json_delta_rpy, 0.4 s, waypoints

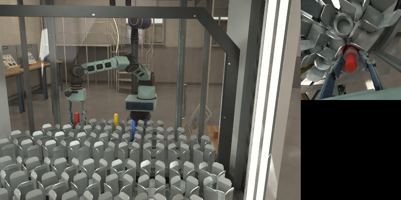R -298 -586 316, 0 -7 -100, -100 -4 1, 55. Base. Camera 214 -1937 779, -8 97 -23, 100 8 2

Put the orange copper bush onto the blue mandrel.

{"arm": {"position": {"x": 8.8, "y": 3.6, "z": 85.8}, "rotation": {"roll": -0.3, "pitch": 0.0, "yaw": 0.0}, "grip": 0.41}, "base": {"forward": 0.0, "left": 0.1, "turn_left": 0.0}}
